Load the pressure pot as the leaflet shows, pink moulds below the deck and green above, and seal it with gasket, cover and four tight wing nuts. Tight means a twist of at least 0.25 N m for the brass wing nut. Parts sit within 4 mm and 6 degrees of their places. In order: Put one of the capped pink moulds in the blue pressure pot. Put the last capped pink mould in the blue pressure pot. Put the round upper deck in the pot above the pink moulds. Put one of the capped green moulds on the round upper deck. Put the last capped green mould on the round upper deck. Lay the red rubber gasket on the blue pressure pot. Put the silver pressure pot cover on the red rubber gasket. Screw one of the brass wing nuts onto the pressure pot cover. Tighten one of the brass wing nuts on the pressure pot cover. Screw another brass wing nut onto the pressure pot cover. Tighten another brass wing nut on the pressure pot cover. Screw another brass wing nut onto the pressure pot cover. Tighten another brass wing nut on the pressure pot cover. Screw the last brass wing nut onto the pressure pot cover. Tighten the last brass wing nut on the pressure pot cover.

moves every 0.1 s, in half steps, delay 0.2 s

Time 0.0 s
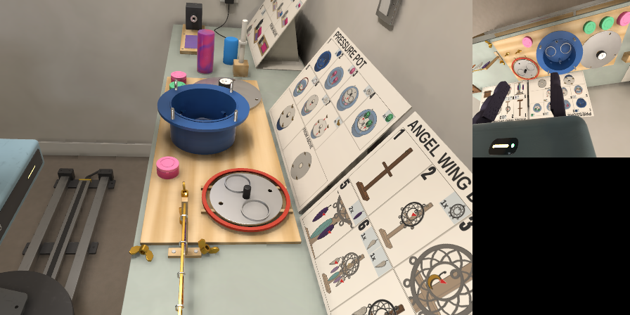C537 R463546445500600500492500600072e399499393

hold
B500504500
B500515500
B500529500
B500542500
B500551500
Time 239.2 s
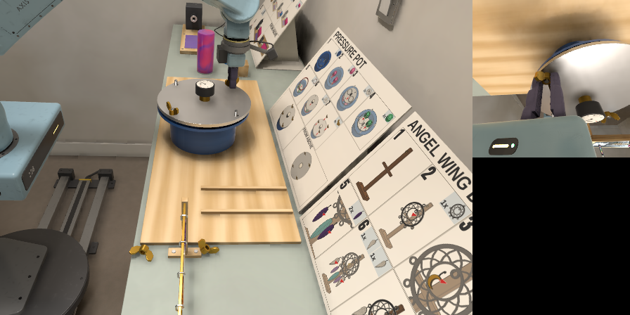C537 R508608468500600500519500402014e438528438

hold
Re497498508
hold
hold
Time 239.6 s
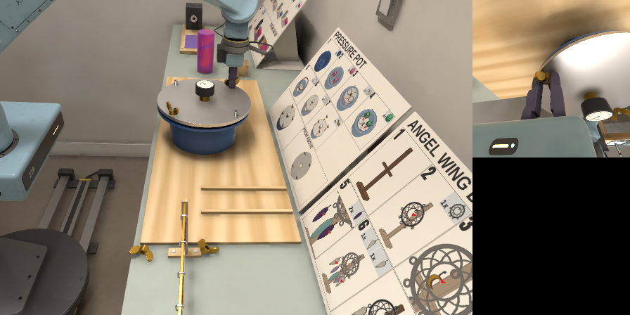C537 R507608468500600500509500400014e435527445

hold
R500498498500500500516
hold
R500500500
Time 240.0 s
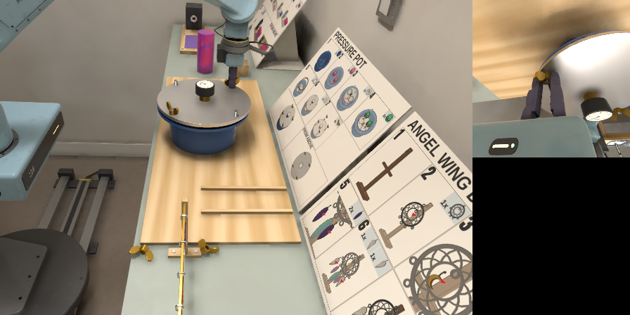C537 R507608468500600500509500400014e435526446

hold
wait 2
R500498498
R500492496e495498507
R502482496e492494515
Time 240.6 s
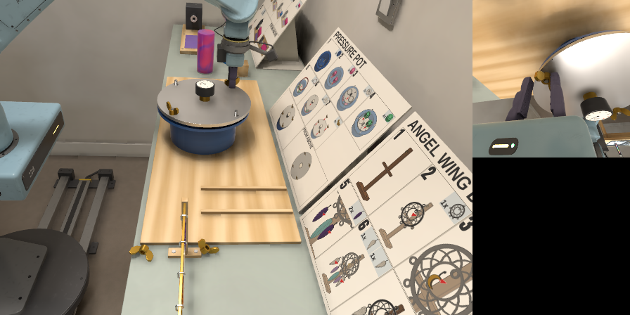C537 R508608468500600500509500400030e435526446

R502474500e490492517
R500474500e490492513
R498480498498492500500e491494507
R498488500500456500500
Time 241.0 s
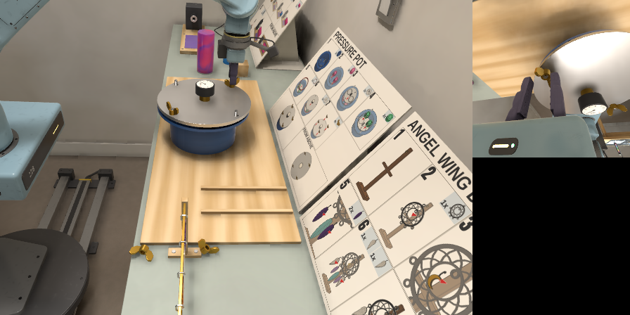C537 R508605468500600500509500400030e434525448

R500496500500418500500
R502500498500400500500
R500500500500396500500
R500500500500394500500
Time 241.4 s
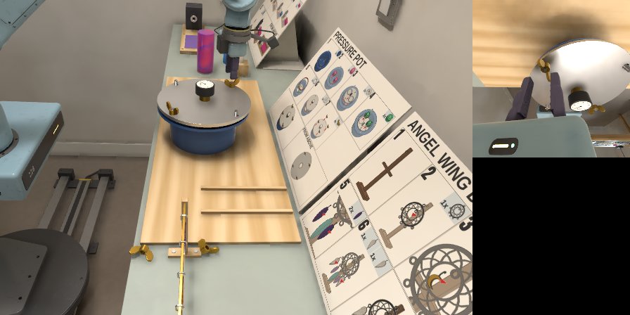C537 R508602468500600500540500408030e433524447

R500500500500394500500
R500500500500396500500
R498500500498396500500e509504471
R498502500498396500500
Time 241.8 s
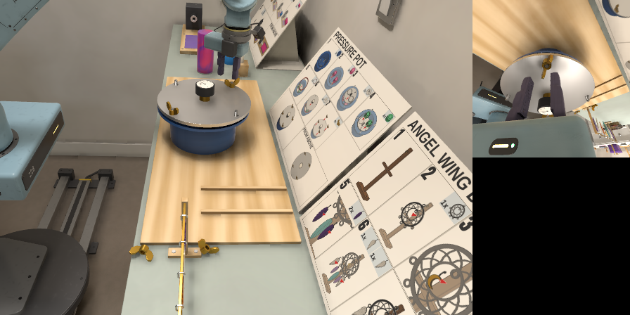C537 R508602468500600500593500464030e435525442

R500502500500396500500
R500500502500396500500
R500500500500396500500
R500500500500396500500
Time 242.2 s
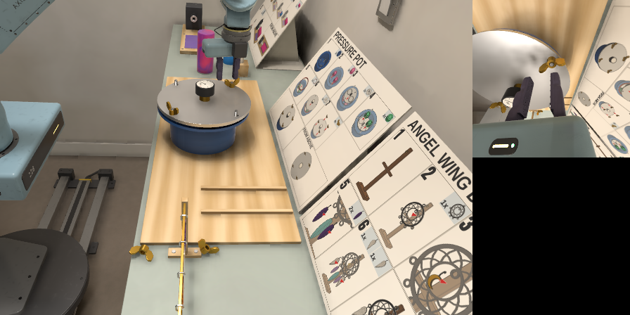C537 R507602467501600500591499541030e436525436

R500500500500396500500
R500500500500396500500e511512477
R500500500500396500500
R500500500500396500500
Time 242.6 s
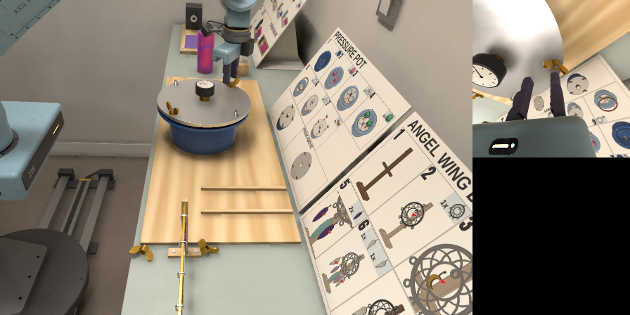C537 R508602467501600501535499594030e438527432

R500498502500396500500
R500502500500396500500
R500502500500394498500e509512477
R500500500500394498500
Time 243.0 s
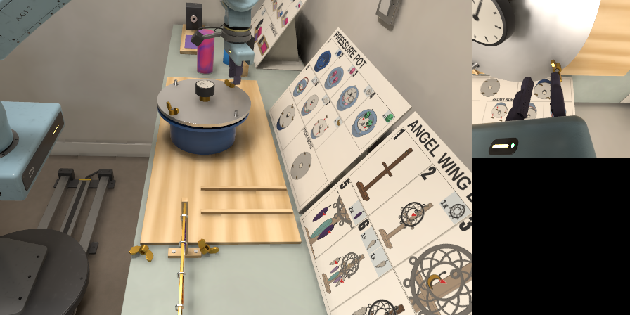C537 R507602468500600501468499595030e440529427

R500500498500398500500
R500500500500396500500
R500500500500396500500
R500500500500398498500e508510483
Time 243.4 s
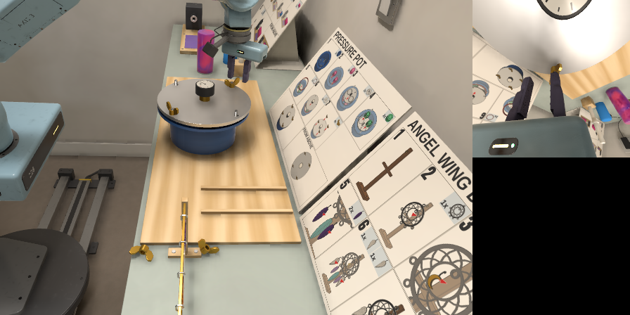C537 R508602468500600501410500544030e442531423

R500500500500400498500
R500500500500400500500
R500500500500402500500
R500500500500400500500e508512485
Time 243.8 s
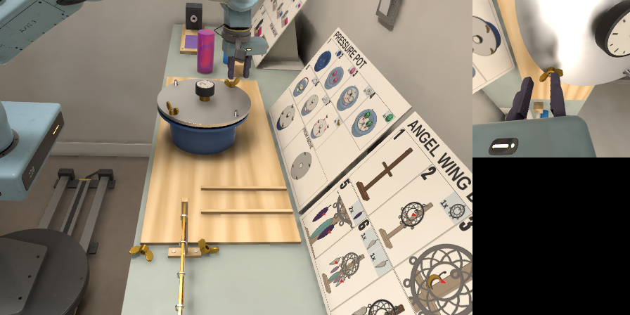C537 R508602468500600500409500459030e443533420

R500500500500400500500
R500502500500402500500e510516485
R500500500500400500500e510520483
R502502500500428500500e512522483
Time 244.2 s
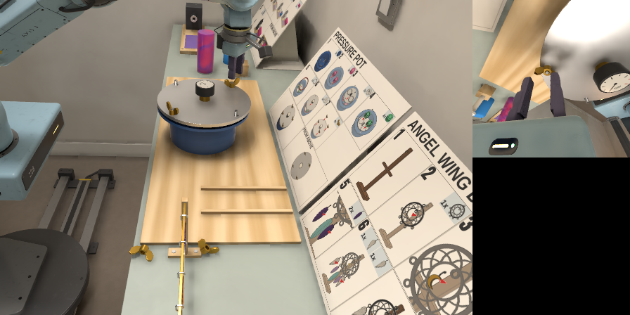C537 R507602468500600500461500408030e444536418

R502506500500466500500
R502514500e509514493
R500522502e509516493
R500526502
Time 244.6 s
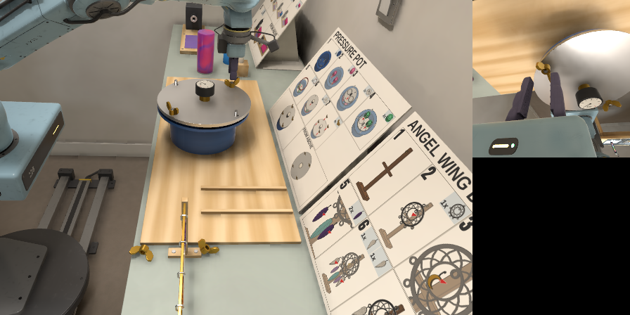C537 R508602468500600500512500401030e446539415

R498520502
R498514502
R500506502
R500502502
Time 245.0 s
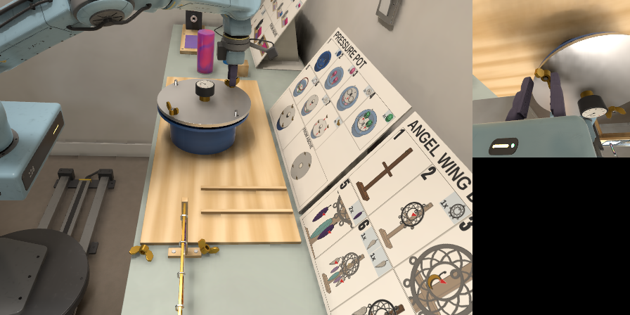C537 R507607468500600500512500401030e448542414

hold
hold
R500500502500500500470
hold
hold
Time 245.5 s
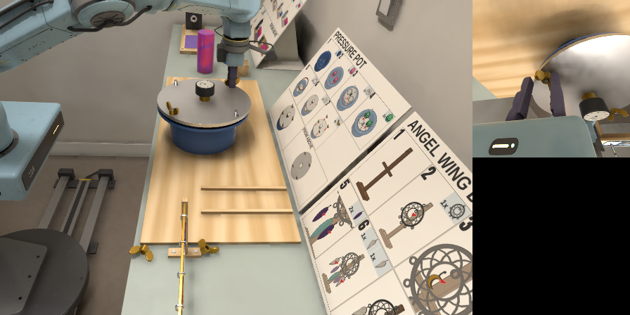C537 R507608468500600500512500401030e448543414

hold
hold
hold
hold
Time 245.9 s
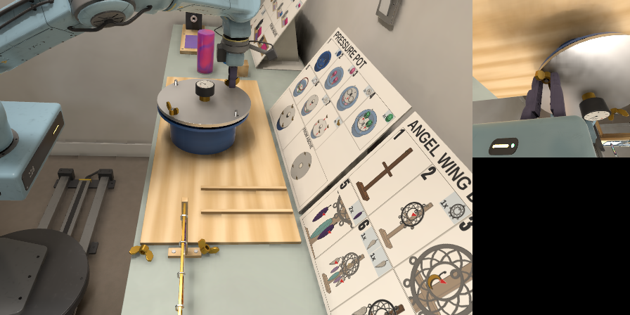C537 R507608468500600500512500401014e448543414

hold
R500500500500508500500
R500500500500516500500
R500502500500528500500
R498502502500534500500
R498502500500538500500
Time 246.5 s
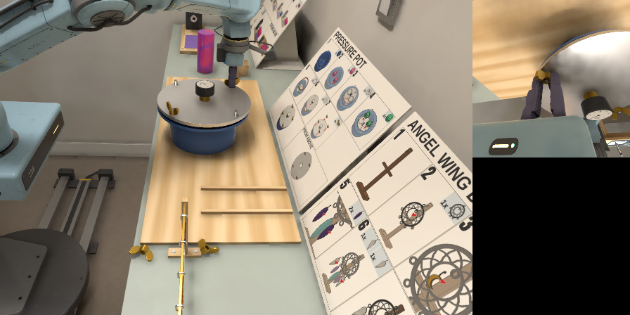C537 R507608468500600500508500400014e448542414

R498500500500538500500
R498502500500538500500
R498502500500538500500e500502498
R498502500500538500500
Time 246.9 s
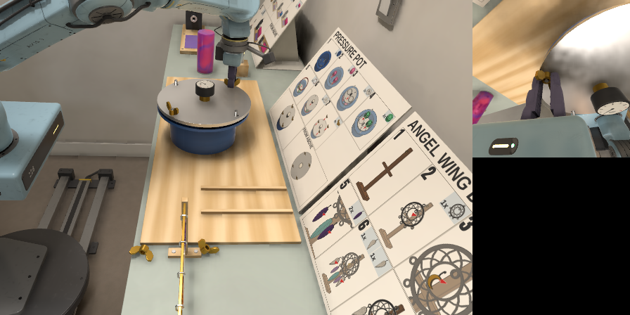C537 R507608468500600500479500402014e448541414

R498502500500538500500
R500500500500538500500
R500500500500538500500
R500500500500538500500
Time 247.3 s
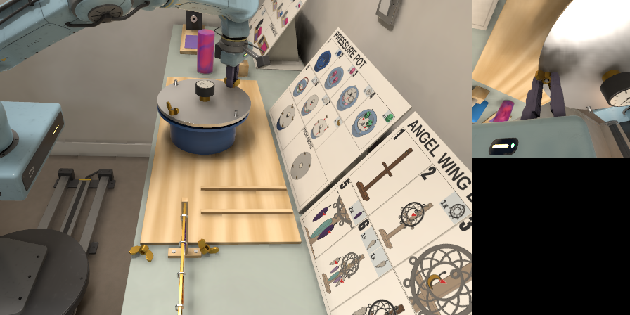C537 R506608469500600500453500412014e447541415

R500500500500538500500
R500500500500538500500
R500500500500538500500e500500498
R500500500500536500500
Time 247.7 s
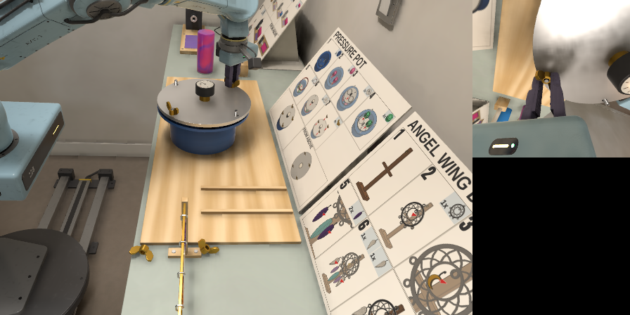C537 R506608469500600500432500427014e447540416

R500500500500536500500
R500502502500538500500
R500502502500538500500
R500502502500538500500
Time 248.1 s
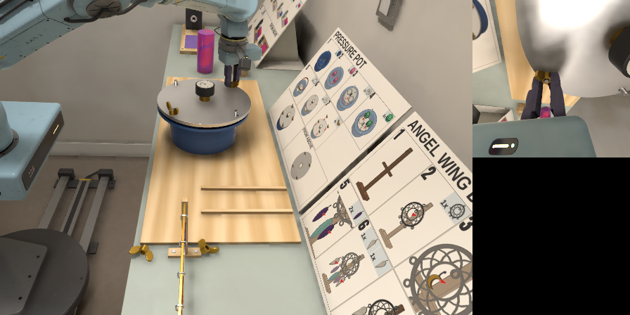C537 R506608469500600500413500451014e447539416

R500502502500538500500
R498502502500538500500
R498502502500538500500
R498502502500538500500e500500502
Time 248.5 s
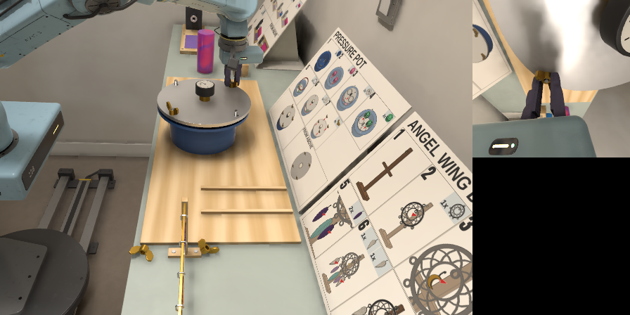C537 R506608470500600500402500478014e446538417

R500502502500538500500
R500502502500538500500
R500500502500538502500
R500500502500538502500
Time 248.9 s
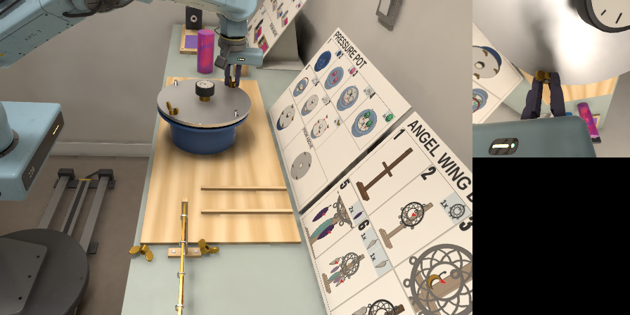C537 R506608470500600501400500507014e446538418

R500500500500538500500
R500500500500536500500
R500502500500536500500e502500502
R500502502500538500500
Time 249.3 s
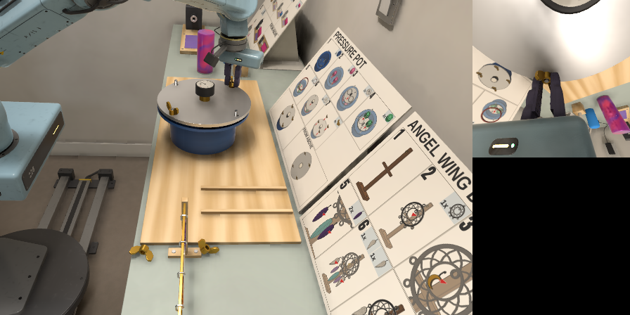C537 R506608471500600501406500535014e445537420

R500502500500538500500
R500500502500538502500
R500500502500538502500
R500500500500538500500
